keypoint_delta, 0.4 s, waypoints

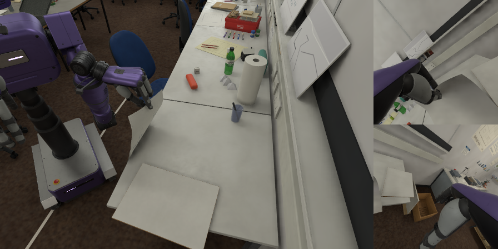R -618 542 525, 0 100 0, 53 0 -85, 168, tips 26 -18 216, 37 182 218, 7 183 219, -22 184 213, -49 181 180. L -194 700 782, 44 90 -4, -90 44 9, 0, tips 24 -66 219, 29 -90 220, 11 -79 109, -17 -75 98, -39 -73 89. Camera 977, 0 73 68, 100 0 0

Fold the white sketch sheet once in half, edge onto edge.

R500500500500499500500500500 L537534497493503499502499498t503488496i501509497m500500500r499500500l501500500
